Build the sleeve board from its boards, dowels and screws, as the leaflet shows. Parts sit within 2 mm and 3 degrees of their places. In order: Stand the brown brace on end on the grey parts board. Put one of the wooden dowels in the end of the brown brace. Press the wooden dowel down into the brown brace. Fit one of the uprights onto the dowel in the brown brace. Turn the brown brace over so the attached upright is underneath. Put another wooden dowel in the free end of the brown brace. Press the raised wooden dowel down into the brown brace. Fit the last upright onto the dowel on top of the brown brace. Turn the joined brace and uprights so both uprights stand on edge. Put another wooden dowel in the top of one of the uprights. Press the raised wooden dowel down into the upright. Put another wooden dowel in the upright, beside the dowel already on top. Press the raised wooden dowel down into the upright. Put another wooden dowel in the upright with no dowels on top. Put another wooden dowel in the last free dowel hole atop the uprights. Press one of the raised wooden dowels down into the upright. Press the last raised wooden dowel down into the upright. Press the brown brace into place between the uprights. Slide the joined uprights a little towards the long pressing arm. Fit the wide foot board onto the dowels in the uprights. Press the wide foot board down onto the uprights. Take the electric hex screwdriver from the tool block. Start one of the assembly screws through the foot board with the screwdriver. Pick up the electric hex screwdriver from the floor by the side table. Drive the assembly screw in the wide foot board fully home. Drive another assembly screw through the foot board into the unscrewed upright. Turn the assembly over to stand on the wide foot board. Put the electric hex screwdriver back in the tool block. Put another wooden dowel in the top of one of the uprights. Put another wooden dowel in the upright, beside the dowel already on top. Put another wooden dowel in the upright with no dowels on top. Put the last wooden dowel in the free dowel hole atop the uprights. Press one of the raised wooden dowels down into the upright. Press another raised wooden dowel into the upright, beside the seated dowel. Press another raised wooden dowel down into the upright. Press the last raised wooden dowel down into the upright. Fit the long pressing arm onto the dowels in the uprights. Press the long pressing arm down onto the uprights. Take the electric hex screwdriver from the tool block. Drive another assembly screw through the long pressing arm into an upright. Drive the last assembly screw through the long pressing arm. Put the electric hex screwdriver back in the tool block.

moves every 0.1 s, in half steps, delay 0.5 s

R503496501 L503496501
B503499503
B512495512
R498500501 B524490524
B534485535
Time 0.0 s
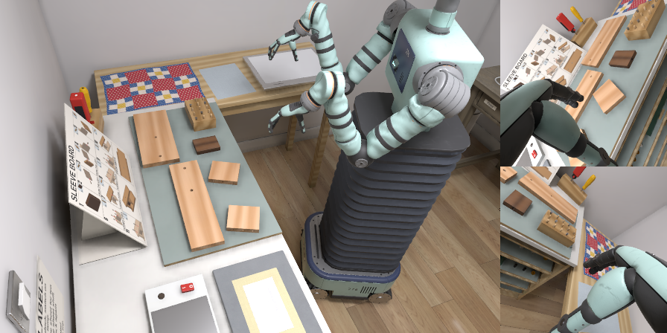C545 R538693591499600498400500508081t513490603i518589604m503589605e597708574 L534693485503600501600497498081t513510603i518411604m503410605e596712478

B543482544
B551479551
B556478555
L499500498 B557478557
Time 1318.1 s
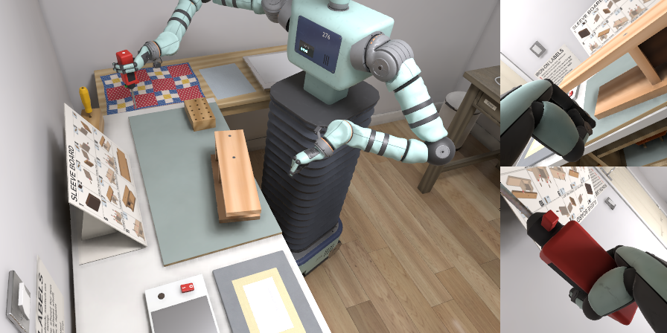C545 R393673535402507482518491402006t516533600i518554602m504549601e458645629 L542724466467594490574532559000t518463568i514459605m505463562e648693465

R502496555499510498500 B501497523
R500496556499510498500 B501498523
R501494553500508500500 B501498522
R502494550500508500500 B501498521
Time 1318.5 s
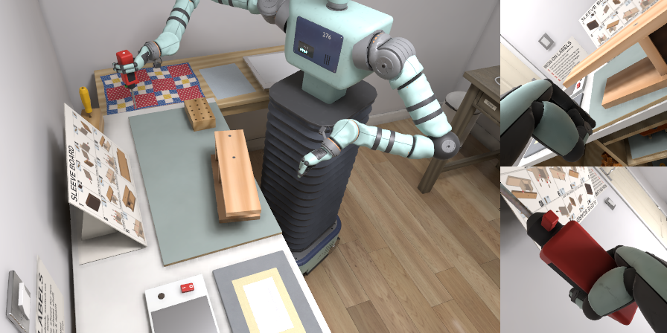C545 R393673535402507481518491402006t516533600i518554602m504549601e456642628 L549724464468594487569533565000t518463568i514459605m505463562e654693472

R503496549500510500500 B501498521
R502494547500508500500 B501497521
R501494546500508500500 B501497519
R499496545500508500500 B501498518
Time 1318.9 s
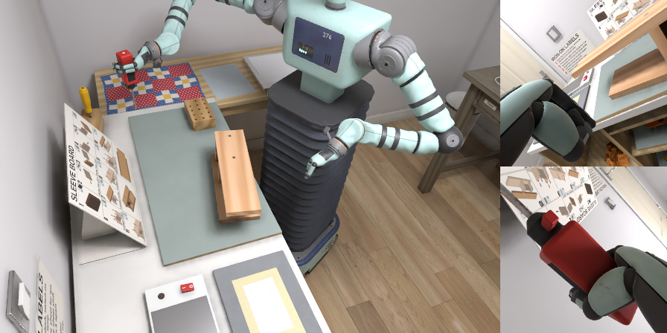C545 R393673535402507481518491402006t516533600i518554602m504549601e453637627 L554724463469594485564533569000t518463568i514459605m505463562e659693478

R501496541502508499500 B501499518
R502494536502508499500 B501499517
R503494533500506500500 B500498515
R503494533500506500500 B500498513
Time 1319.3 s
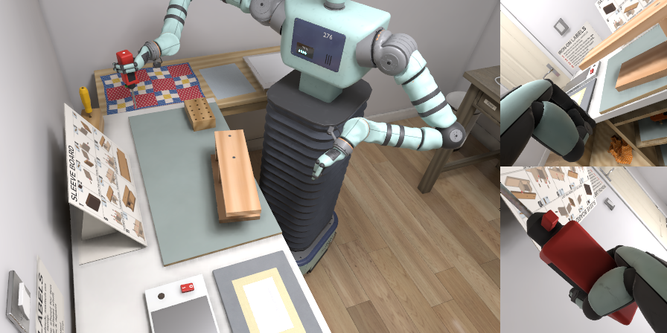C545 R393673535402507481518491402006t516533600i518554602m504549601e451632625 L558724463470594483560533573000t518463568i514459605m505463562e662693485

R502494531500506500500 B501499512
R500496528 B501499512
R501496522499504498500 B500499511
R502494520 B500499509
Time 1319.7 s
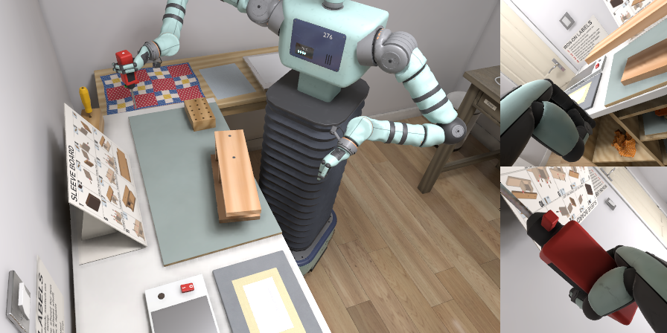C545 R393673534402507481518491402006t516533600i518554602m504549601e450628622 L563724463471594481556532576000t518463568i514459605m505463562e666693490

R503494517500504500500 B501499507
R504496514 B500499505
R502496511 B500500504
R502494508 B500500503
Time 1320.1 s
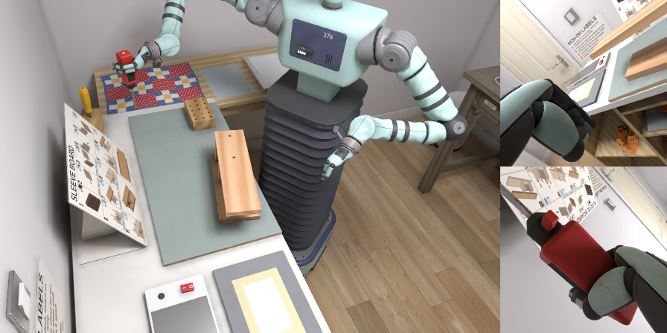C545 R393673534402508481518491402006t516533600i518554602m504549601e449625619 L566724463471594480554533578000t518463568i514459605m505463562e667693493

R504494502500502500500
hold
hold
R500496500
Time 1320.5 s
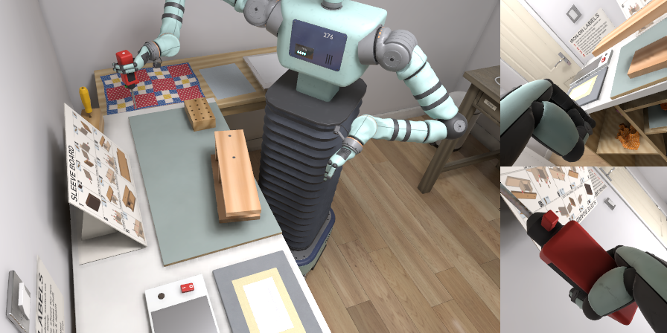C545 R393673535402507481518491402006t516533600i518554602m504549601e449623618 L567724463472594480552533579000t518463568i514459605m505463562e668693495

R496496498
R494496497t505528482m499499500
R489496497500502500500
R484498496
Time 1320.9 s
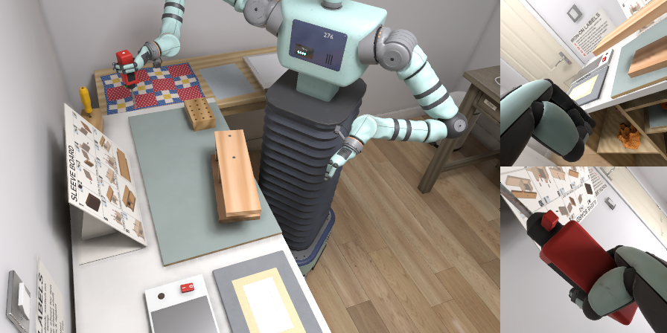C545 R393673535402507482518491402006t516533600i518554602m504549601e448623618 L567724463472594480552533579000t518463568i514459605m505463562e668693496

R478500494500504500500
R474500492
R470500492499504498500
R467500491499504498500
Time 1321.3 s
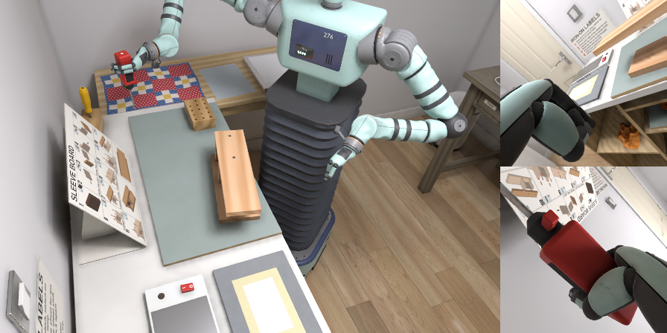C545 R391673534402507482517491402006t517533600i518554602m504549601e448624617 L567724463472594480552533579000t518463568i514459605m505463562e668693496

R464500491500504500500
R464504491500504500500
R464506491500504500500
R463504489500504500500
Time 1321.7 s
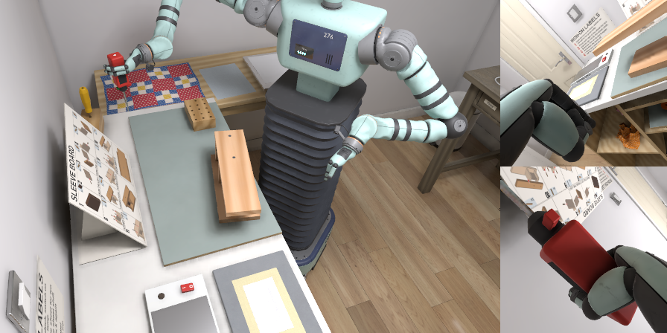C545 R383675532401507485514490401006t517533600i518554602m503549601e446628615 L567724463472594480552533579000t518463568i514459605m505463562e668693496

R463502489500506500500
R463502489
R463502489499504498500
R464504491499504498500
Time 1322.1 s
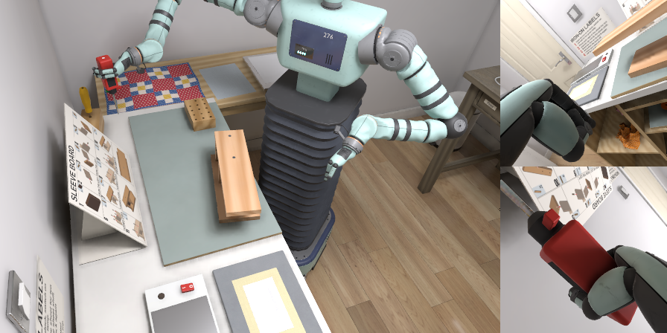C545 R376677530401507488512490401006t517533600i518554602m503549601e443634612 L567724463472594480552533579000t518463568i514459605m505463562e668693496

R466504490500504500500
R467510491500506500500
R470514492t503527482
R474516492500504500500
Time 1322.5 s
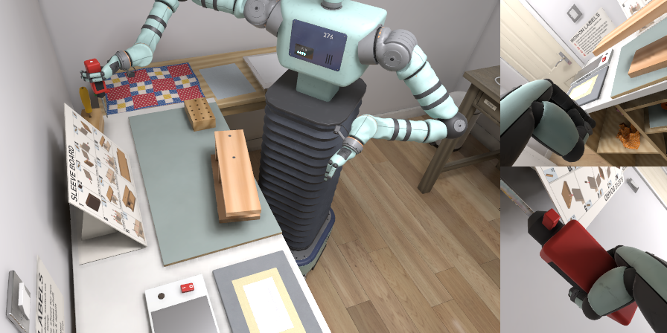C545 R366679527401507491508490401006t517533600i518554602m503549601e441640608 L567724463472594480552533579000t518463568i514459605m505463562e668693496

R477516493500504500500
R483514494499504498500
R486512496
R491512496500502500500
